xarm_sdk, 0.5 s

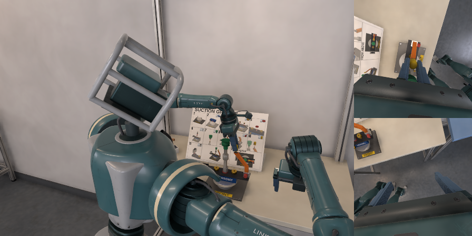R 398 -300 1104, 34 18 -92, 47 -88 1, 110. L 542 78 1045, 12 -21 -97, -86 -50 0, 18. Base. Camera -257 -634 1644, 52 76 -39, 81 -59 -6
right.set_servo_cartesian([398.4, -299.9, 1103.7, 179.7, -22.8, 28.0])
right.set_gripper_position(850)
left.set_servo_cartesian([541.6, 78.4, 1045.0, 179.7, -14.0, -59.8])
left.set_gripper_position(142)
base.move(0.0, 0.0, 0.0)

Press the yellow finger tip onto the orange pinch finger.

right.set_servo_cartesian([398.5, -299.9, 1103.7, 179.7, -22.8, 28.0])
left.set_servo_cartesian([541.9, 77.3, 1036.1, 179.7, -14.0, -59.8])
left.set_gripper_position(0)
